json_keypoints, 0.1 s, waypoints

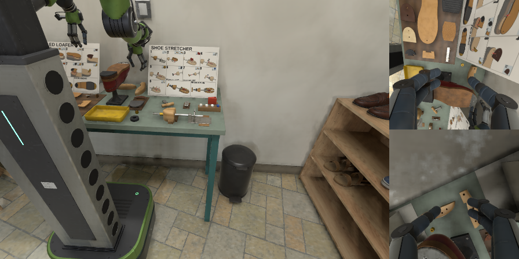R 585 -109 942, 22 9 -97, -32 -93 -16, 49, tips 0 -34 145, 12 33 147, -12 33 147. L 439 118 1093, 0 0 -100, 100 2 0, 50, tips 0 34 145, 12 -33 147, -12 -33 147. Base. Camera -580 -518 1265, 83 3 -56, 5 -100 2
{"right": {"points": [559.2, -119.7, 1058.3, 596.2, -76.9, 946.9, 573.9, -141.4, 936.2], "thumb": [0.0, -33.5, 145.1], "index": [11.5, 32.7, 146.6], "middle": [-11.5, 32.7, 146.6]}, "left": {"points": [439.5, 118.4, 1213.4, 474.2, 119.1, 1093.3, 404.0, 117.8, 1093.5], "thumb": [0.0, 34.4, 145.1], "index": [11.5, -32.9, 146.9], "middle": [-11.5, -32.9, 146.9]}, "base": [0.0, 0.0, 0.000]}

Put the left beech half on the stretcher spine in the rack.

{"right": {"points": [564.2, -120.2, 1039.3, 601.7, -76.4, 928.4, 579.3, -141.3, 917.1], "thumb": [0.0, -33.0, 145.2], "index": [11.5, 32.3, 146.7], "middle": [-11.5, 32.3, 146.7]}, "left": {"points": [439.6, 118.0, 1213.3, 474.4, 118.7, 1093.2, 404.1, 117.5, 1093.4], "thumb": [0.0, 34.4, 145.0], "index": [11.5, -33.2, 146.9], "middle": [-11.5, -33.2, 146.9]}, "base": [0.2, 0.4, 0.001]}
